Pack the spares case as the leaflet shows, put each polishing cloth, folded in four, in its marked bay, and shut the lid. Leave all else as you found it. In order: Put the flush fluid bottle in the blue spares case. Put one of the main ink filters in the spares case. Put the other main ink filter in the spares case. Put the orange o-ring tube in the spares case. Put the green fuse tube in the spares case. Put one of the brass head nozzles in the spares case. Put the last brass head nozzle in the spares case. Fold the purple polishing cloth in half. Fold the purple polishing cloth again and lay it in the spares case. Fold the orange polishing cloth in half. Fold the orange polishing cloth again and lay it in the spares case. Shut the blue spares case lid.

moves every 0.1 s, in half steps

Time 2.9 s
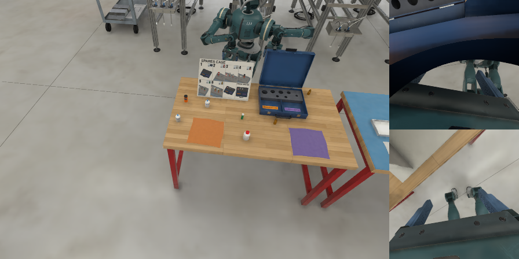C552 R573783660500600499415501553110e524756709 L655764645501600500415501553110e725723674

hold
hold
B501498500
B502495500
B504492500
B505489500
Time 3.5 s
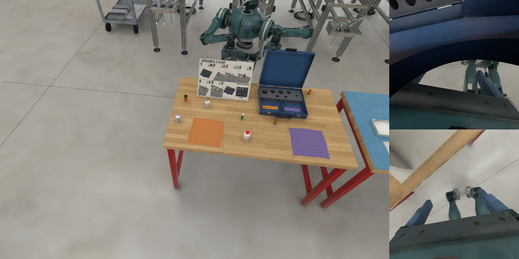C552 R570783661500600499415501553110e522756709 L653764645501600500415501553110e723723674

B506487500
B507484500
B508482500
B509480500
B510478500
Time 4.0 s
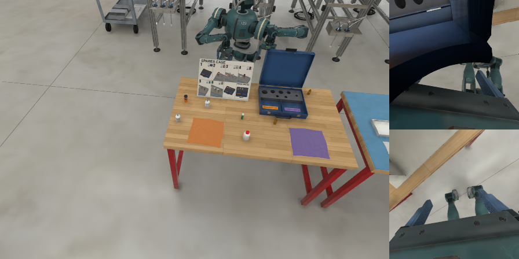C552 R560783662500600499415501553110e513756711 L643764647501600500415501553110e713724675

B511476500
B512474500
B513471500
B513469500
B514468500
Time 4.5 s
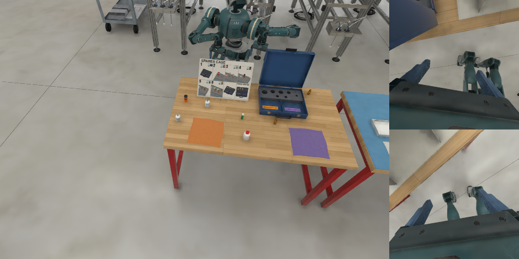C552 R544783664500600499415501553110e497756713 L626764649501600500415501553110e698724677

B515467500
B516465500
B516464500
B517463500
B517462500
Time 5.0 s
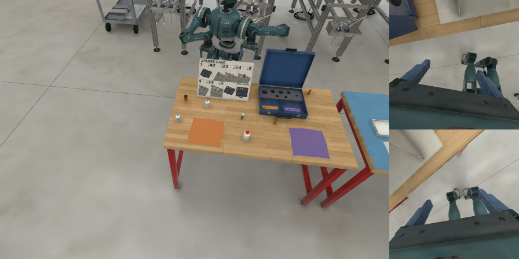C552 R523782667500600499415501553110e476756715 L606764652501600500415501553110e677723680

B518461500
B518460500
B518459500
B518459500
B519459500
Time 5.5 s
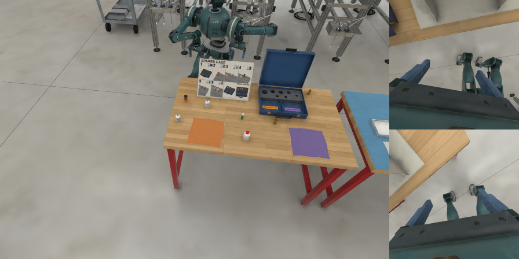C552 R499783670500600499415501553110e453756718 L582764655501600500415501553110e654723683

B519459500
B518459500
B518460500
B518460500
B518461500
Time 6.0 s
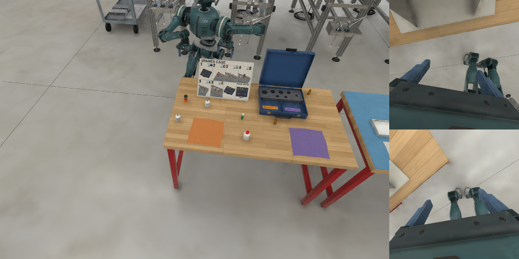C552 R476783673500600499415501553110e429756721 L558764657501600500415501553110e630723686

B517461500
B517462500
B516464500
B516465500
B515466500
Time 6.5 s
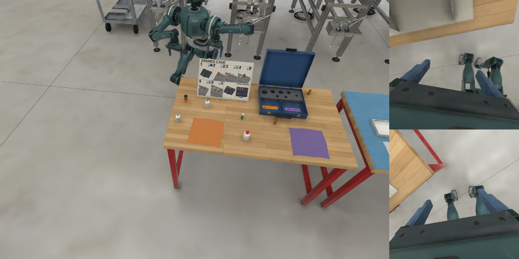C552 R456783675500600499415501553110e408756724 L539764660501600500415501553110e608723689

B514468500
B514470499
B513471500
B512473500
B511475500
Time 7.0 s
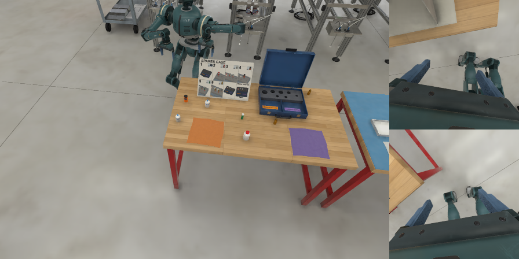C552 R437783678500600499415501553110e390756726 L520764663501600500415501553110e591723691

B510478500
B509480500
B508482500
B507484500
B506487500
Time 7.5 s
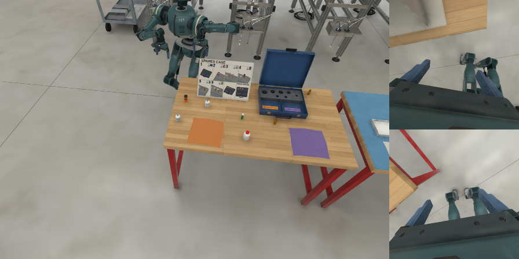C552 R427783679500600499415501553110e379756728 L509764664501600500415501553110e580723692

B505489500
B504492500
B503495500
B501497500
B502499499
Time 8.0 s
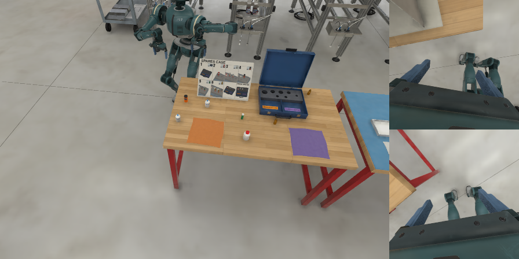C552 R423783680500600499415501553110e375756728 L506764664501600500415501553110e575723693

B507499497
B514499493
B522498490
B530498486
B537497483
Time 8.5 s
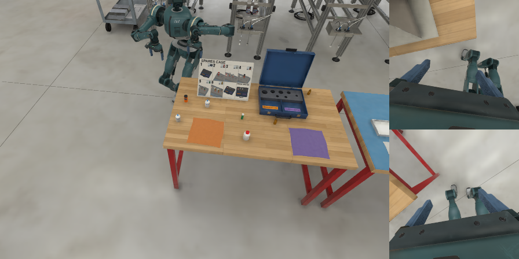C552 R414782673500600499417501556110e368756724 L496764655501600499417501556110e568724683

B543497480
B549496477
B555495474
B560495472
B564494470
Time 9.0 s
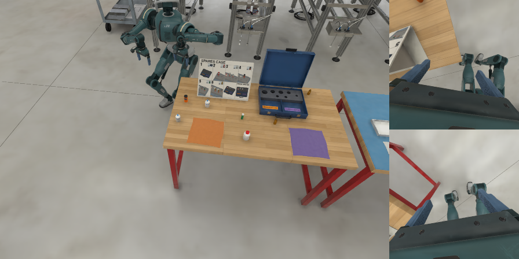C552 R390782658500600499422501563110e347756712 L470764633501600499422501563110e543723653

B567494469
B569494468
B571494467
B572493466
B572493466
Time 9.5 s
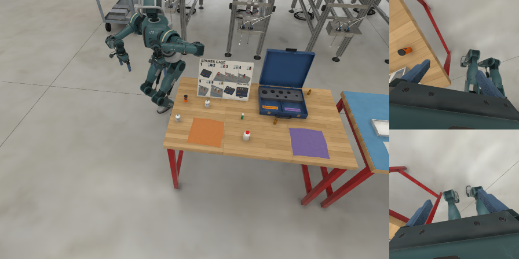C552 R349783637500600499431501573110e317756698 L425764601501600499431501573110e504723616

B572493466
B571493467
B568494468
B565494469
B561494471
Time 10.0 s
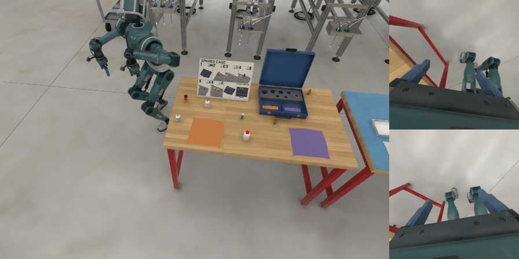C552 R311783624500600499440501580110e286756688 L382764579501600499441501580110e461723583

B557495474
B551496476
B546497479
B539497481
B533497485
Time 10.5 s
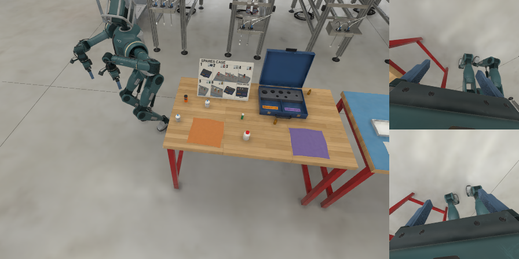C552 R284783617500600499447501585110e263756683 L351764567501600499447501585110e428723564

B525498488
B518499492
B510499495
B504500498
B501502499
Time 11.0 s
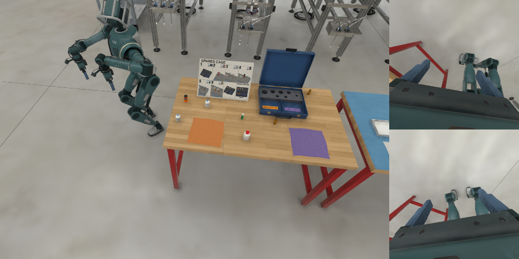C552 R276783616500600499449501586110e255756681 L343764564501600499449501586110e418723558

B502505499
B504508497
B506510496
B508512495
B510515494
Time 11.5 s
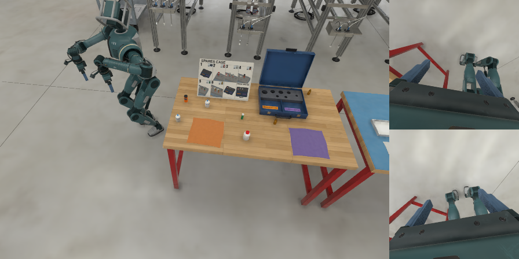C552 R276782612500600499450501587110e256756678 L342764560501600499450501587110e417723553

B511518493
B512520493
B513523492
B515525491
B516527490
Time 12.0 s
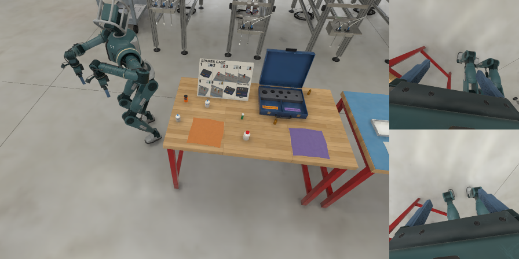C552 R274783600499600499453501588110e256756668 L338764546501600499453501588110e413723538

B517528489
B518530488
B519532488
B521534487
B522536486
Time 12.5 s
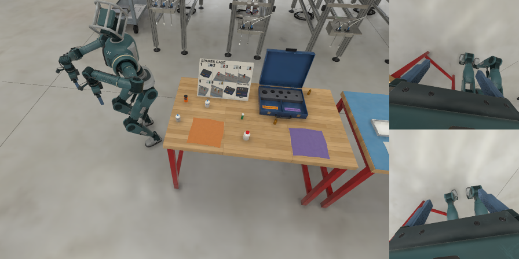C552 R270782584499600499457501590110e255756653 L332764527501600499457501590110e406723517

B522537486
B522538486
B523538486
B524539485
B524540485
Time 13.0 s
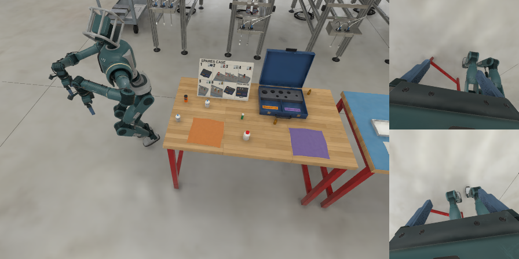C552 R265783565499600499462501592110e254756635 L323764505501600499462501593110e397723491

B524540485
B524540485
B524540484
B524540484
B524540485
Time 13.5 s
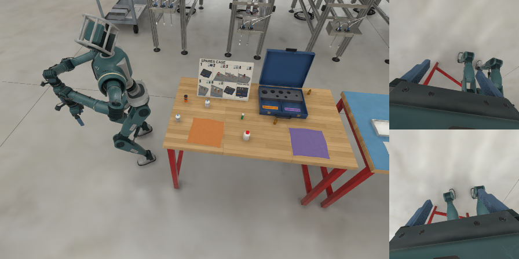C552 R258783546499600499467501594110e251756616 L313764482501600499467501595110e386723464

B524540486
B523539486
B523537486
B522536486
B521535486
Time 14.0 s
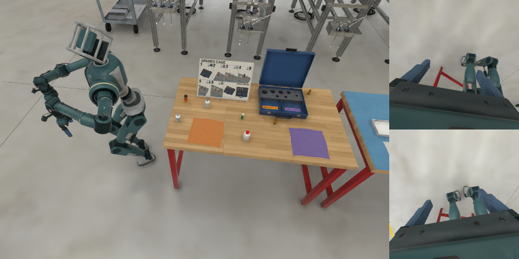C552 R252783529499600499472501596110e247756598 L303764463501600499472501596110e374723439

B520534487
B519533488
B519531488
B518529489
B516527490
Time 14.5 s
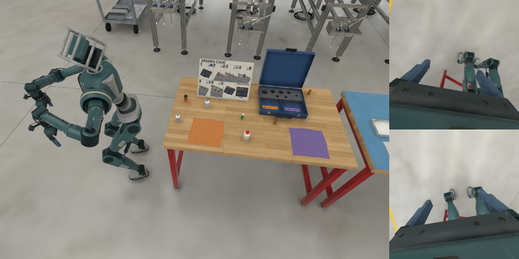C552 R244783513499600499476501597110e244756583 L293764444501600499477501597110e363723418

B514525491
B513523491
B512521492
B511518493
B510515494
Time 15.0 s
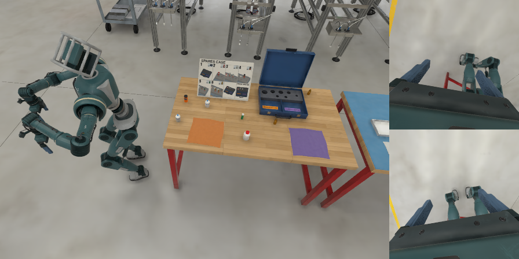C552 R240783504499600499479501598110e241756573 L286764433501600499480501598110e355723404

B508513495
B506511496
B504508497
B503505498
hold
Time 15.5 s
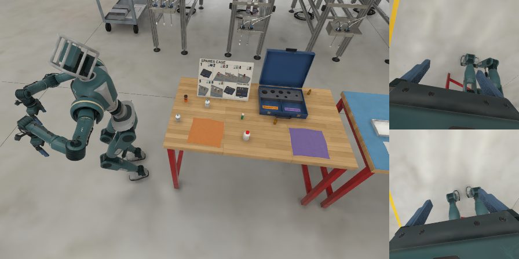C552 R237783500499600499480501598110e240756569 L283764429501600499481501598110e352723399

hold
hold
hold
B500502499
B500505498
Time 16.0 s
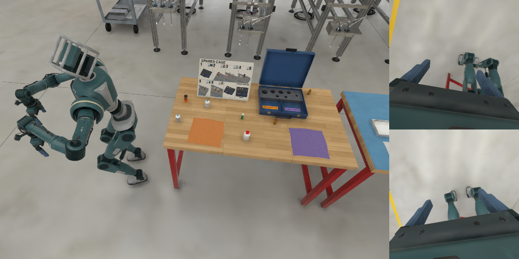C552 R238783500499600499481501598110e240756569 L283764429501600499481501598110e351723398

B499508497
B499511496
B499514495
B498517494
B498519493
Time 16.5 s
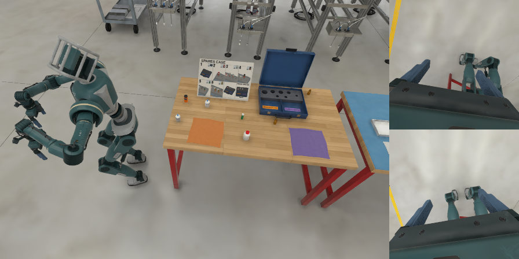C552 R239783495499600499482501598110e242756564 L283764423501600499483501598110e351723392

B498521492
B498523491
B497526490
B497528489
B497530488
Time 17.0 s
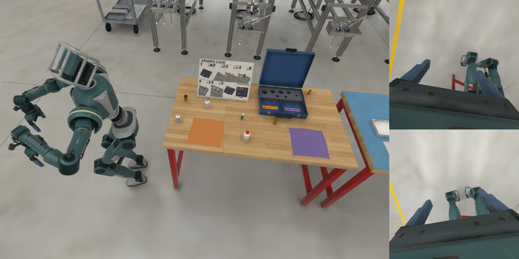C552 R242783485499600499486501599110e247756555 L283764412500600499486501599110e350723379

B497532488
B497534488
B497535487
B497537486
B496538485
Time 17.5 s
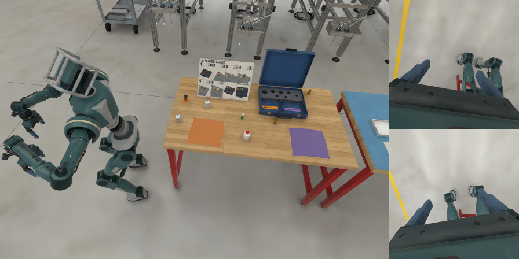C552 R245783472499600499491501600110e253756542 L283764397500600499491501600110e348723361

B496539485
B496539485
B496540485
B496540485
B497541485
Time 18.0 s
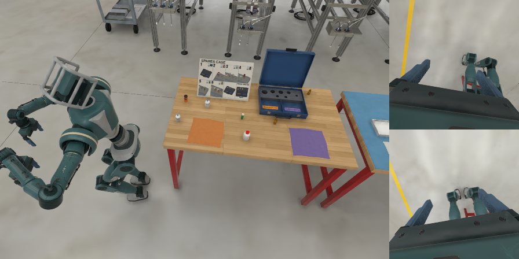C552 R248783457499600499496501600110e260756526 L281764380500600499497501600110e344723341

B497541484
B496540484
B496540485
B496539485
B496538485
